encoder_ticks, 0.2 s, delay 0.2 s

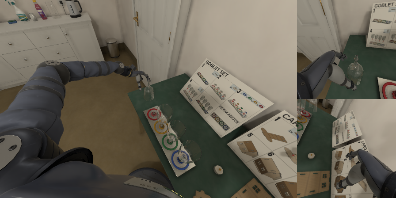R joints -48 47 68 129 86 -80 -17, 298 -460 252, 0 1 -100, 96 29 0, 92, tips 15 -7 124, 24 101 126, 6 100 126, -10 40 66, -21 39 59. L joints 79 47 -107 67 136 -28 -14, 651 248 121, -11 -49 -86, -98 22 0, 92, tips 15 7 125, 23 -100 126, 6 -100 126, -10 -40 66, -21 -39 60. Torso joints 746. Base. Head 20 51. Camera 122 26 671, 59 21 -78, 34 -94 0
1506,2586,2820,3519,3026,1139,1858,92,15,-7,124,24,101,126,6,100,126,-10,40,66,-21,39,59,2950,2586,832,2806,3597,1727,1885,92,15,7,125,23,-100,126,6,-100,126,-10,-40,66,-21,-39,60,746,0,0,2048,2276,2633

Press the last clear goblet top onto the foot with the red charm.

1507,2589,2826,3519,3030,1135,1861,92,15,-7,124,23,100,126,6,100,126,-10,40,66,-21,39,59,2923,2561,825,2798,3609,1764,1872,92,15,7,125,23,-100,125,6,-100,125,-10,-40,66,-21,-39,60,742,0,0,2048,2274,2633
